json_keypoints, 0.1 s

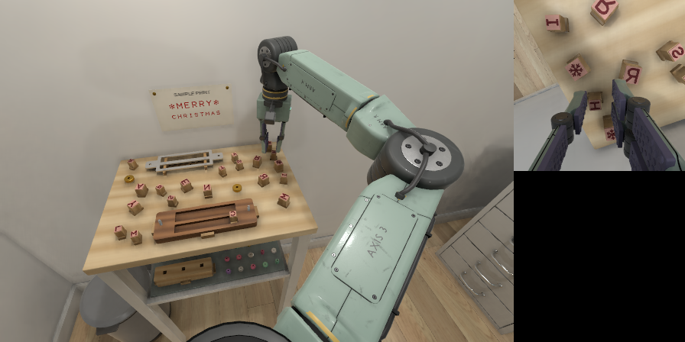R 766 -163 68, -3 1 -100, 39 92 0, 27. Base. Camera 237 -16 474, 72 -14 -68, -19 -98 0
{"arm": {"points": [769.5, -165.1, 187.9, 756.9, -184.8, 67.9, 775.0, -141.9, 68.0]}, "base": [0.0, 0.0, 0.000]}

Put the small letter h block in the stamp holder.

{"arm": {"points": [781.0, -173.2, 181.9, 773.5, -197.0, 62.0, 789.2, -149.9, 61.9]}, "base": [-0.1, -0.2, 0.000]}
